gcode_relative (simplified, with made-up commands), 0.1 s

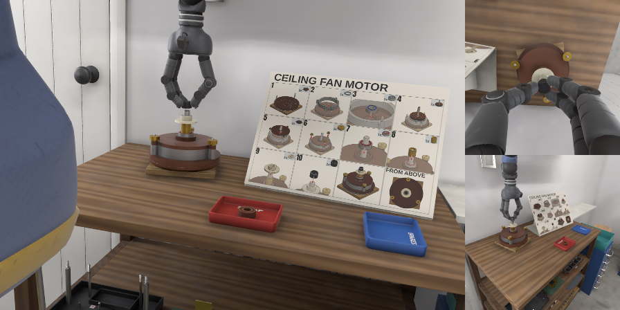R 855 -8 183, 0 0 -100, -5 100 0, 13, tips 0 -19 175, 15 17 178, -15 16 178. Base. Camera -189 -428 350, 93 26 -26, 29 -96 7

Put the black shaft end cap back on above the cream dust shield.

G91 G1 X0.3 Y-0.9 Z-2.5 A0.0 B0.0 C0.0 S0.0
